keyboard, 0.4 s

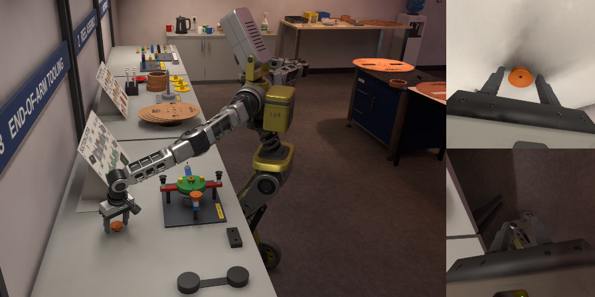R 156 692 2178, 0 100 0, 95 0 33, 42. L -359 855 1129, -15 98 15, -70 0 -72, 62. Base. Camera 877, 1 43 90, 100 -2 0

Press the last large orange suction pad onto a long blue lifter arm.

L> f3 x40
